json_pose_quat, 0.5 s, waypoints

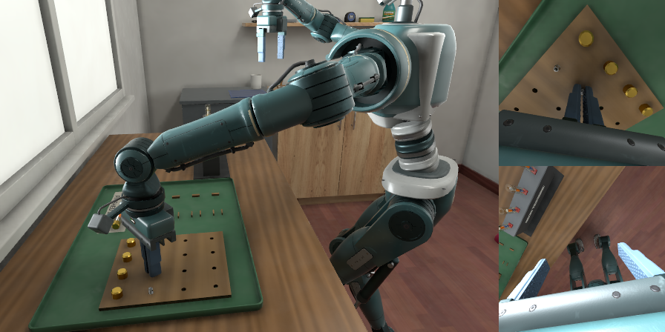R 417 -2 331, 0 0 -100, 0 -100 0, 110. L 257 694 25, 0 0 -100, 97 -26 0, 6. Base. Camera -187 1048 442, 51 -77 -38, -84 -55 0
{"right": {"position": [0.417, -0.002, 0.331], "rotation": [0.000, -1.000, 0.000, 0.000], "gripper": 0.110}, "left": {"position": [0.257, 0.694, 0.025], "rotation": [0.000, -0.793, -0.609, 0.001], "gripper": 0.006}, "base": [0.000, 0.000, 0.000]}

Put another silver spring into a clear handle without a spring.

{"left": {"position": [0.258, 0.690, 0.047], "rotation": [0.000, -0.793, -0.609, 0.000], "gripper": 0.000}}
